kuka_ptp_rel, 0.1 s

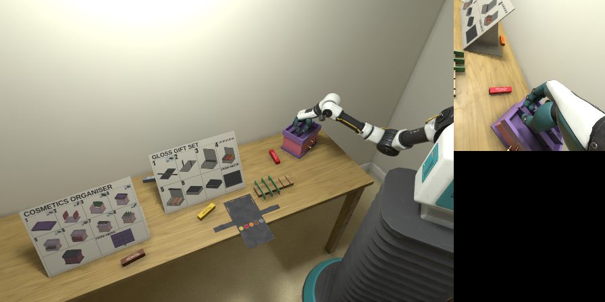R joints 20 29 90 30 -71 -2, 545 -398 968, 4 0 -100, 100 5 4, 14, tips 15 32 124, 24 61 125, 6 62 126, -10 42 63, -22 39 58. Torso joints 451. Base. Camera 338 846 1981, 33 -64 -69, -89 -45 -2

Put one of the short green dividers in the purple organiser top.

PTP_REL {A1 0.76, A2 -2.92, A3 -0.25, A4 -0.46, A5 -1.23, A6 -3.83}
GRIP(14.5)
SET_little({little_x 0.0, little_y 0.3, little_z 1.1})
